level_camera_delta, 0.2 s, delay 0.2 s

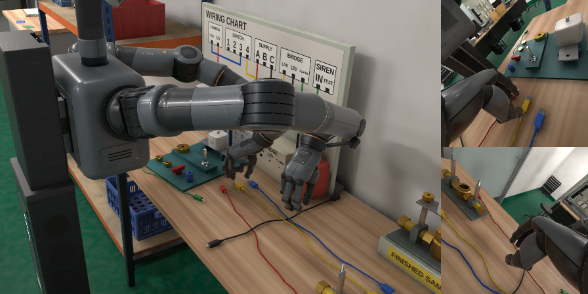R 208 620 930, 3 100 -3, -69 0 -72, 26, tips 17 25 124, 25 68 125, 6 68 125, -13 40 67. L 71 691 1196, 0 100 4, 100 0 -7, 26, tips 17 -26 124, 25 -68 125, 6 -68 125, -13 -40 67. Base. Camera 747, 1 45 89, 100 -2 0

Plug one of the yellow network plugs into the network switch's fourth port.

R500500500500500500499t500500500i500499500m500500500r500501499 L501500502500474500501t500500500i500500500m500500500r500500500 B500500500
